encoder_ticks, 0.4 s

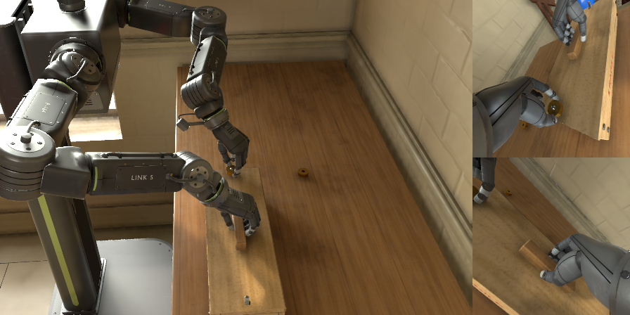R joints 51 101 -71 123 67 -35 30, 410 -412 109, 0 2 -100, 100 9 0, 17, tips 13 24 105, 18 53 105, 4 53 105, -11 52 103, -23 52 91. L joints 82 -8 -96 93 46 -69 69, 407 -226 111, 1 0 -100, -77 64 -1, 8, tips 2 -26 104, 23 -56 106, 5 -37 58, -8 -34 52, -18 -34 48. Torso joints 743. Base. Camera 349 -1167 893, 6 78 -62, 100 -7 0
2624,3198,1242,3443,2815,1648,2391,17,13,24,105,18,53,105,4,53,105,-11,52,103,-23,52,91,2976,1958,954,3103,2577,1259,2836,8,2,-26,104,23,-56,106,5,-37,58,-8,-34,52,-18,-34,48,743,0,0,2048

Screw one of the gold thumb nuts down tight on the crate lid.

2624,3198,1243,3443,2818,1648,2389,1,14,45,98,17,38,100,3,50,103,-11,51,102,-23,52,91,2976,1959,954,3103,2577,1259,2835,8,-5,-26,104,30,-55,106,5,-37,58,-8,-34,52,-18,-34,48,743,0,0,2048
